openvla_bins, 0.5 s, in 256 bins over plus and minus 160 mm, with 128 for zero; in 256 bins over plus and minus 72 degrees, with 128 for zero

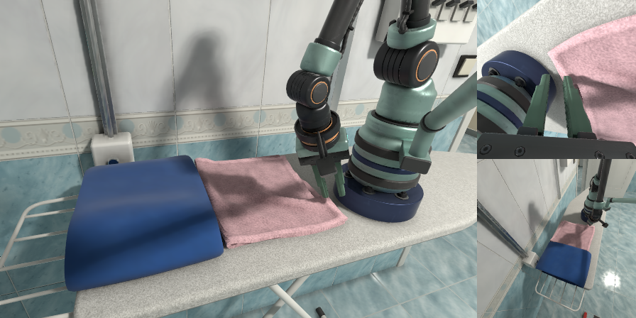R 183 61 545, 36 69 63, -92 16 36, 19. Camera 1244, 5 -88 -47

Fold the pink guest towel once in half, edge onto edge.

107 101 146 100 101 109 77
